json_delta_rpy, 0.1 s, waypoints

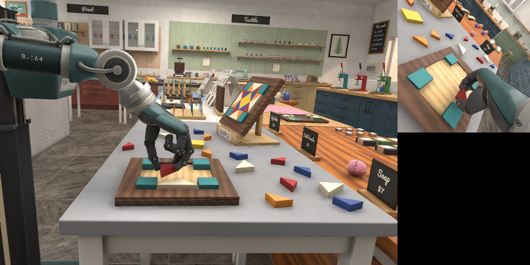R 454 -399 60, 0 0 -100, 95 31 0, 25, tips 15 27 124, 24 66 125, 6 68 125, -10 43 56, -22 42 51. Base. Camera 472 -978 261, 8 97 -22, 100 -7 5

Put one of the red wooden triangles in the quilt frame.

{"arm": {"position": {"x": 0.2, "y": 0.7, "z": -12.0}, "rotation": {"roll": 0.1, "pitch": 0.1, "yaw": -4.1}, "grip": 0.11, "thumb": {"thumb_x": 0.2, "thumb_y": 5.9, "thumb_z": -1.6}, "index": {"index_x": -0.5, "index_y": -1.3, "index_z": -1.0}, "middle": {"middle_x": 0.1, "middle_y": -3.9, "middle_z": -1.4}, "ring": {"ring_x": 0.7, "ring_y": -0.5, "ring_z": 0.5}, "little": {"little_x": 0.4, "little_y": 0.0, "little_z": 0.0}}, "base": {"forward": 0.1, "left": 0.1, "turn_left": 0.0}}
